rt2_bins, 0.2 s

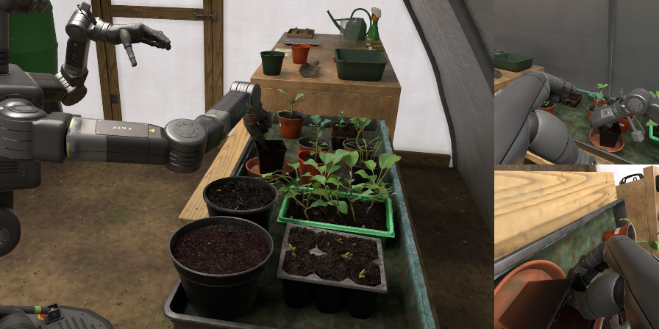R 726 -158 78, 40 -26 -88, 38 92 -10, 0, tips 15 38 124, 24 52 125, 6 50 125, -10 43 56, -22 42 51. L 470 61 347, 27 -75 -60, -91 -1 -41, 96, tips 15 12 123, 21 -106 124, 4 -106 125, -13 -107 122, -28 -104 102. Camera -77 -1222 617, 52 75 -41, 83 -56 2

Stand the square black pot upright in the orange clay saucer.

0 128 127 127 128 128 128 254 128 128 128 128 128 128 128 128 128 128 128 128 128 128 128 128 128 128 128 128 128 0 128 128 128 128 128 128 128 128 128 128 128 128 128 128 128
